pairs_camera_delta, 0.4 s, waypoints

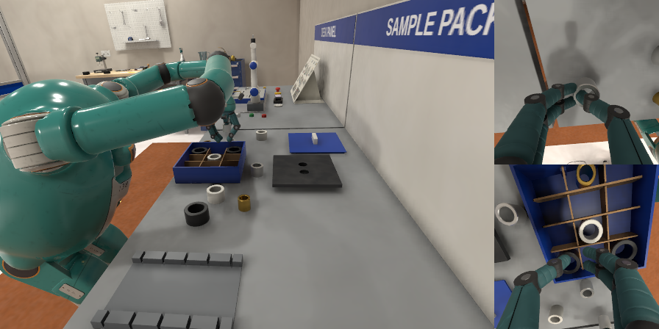R -78 -92 890, 3 89 45, -97 -7 21, 18, tips 0 -18 145, 12 17 146, -12 17 147. L -88 -189 1188, 5 90 44, -27 43 -86, 0, tips 0 7 145, 12 -7 146, -12 -7 146. Base. Camera 1247, -5 -90 -43

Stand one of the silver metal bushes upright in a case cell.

R: position x=-15 y=+40 z=-76 rotation rx=+0.2 ry=+18.0 rz=+8.7 grip=-1 thumb thumb_x=+0 thumb_y=+0 thumb_z=+0 index index_x=+0 index_y=+0 index_z=+0 middle middle_x=+0 middle_y=+0 middle_z=+0 | L: position x=-5 y=-16 z=-86 rotation rx=-1.0 ry=+13.7 rz=+6.1 thumb thumb_x=+0 thumb_y=-24 thumb_z=-14 index index_x=+0 index_y=+19 index_z=-9 middle middle_x=+0 middle_y=+19 middle_z=-9 | base forward=+0 left=+0 turn_left=+0.0
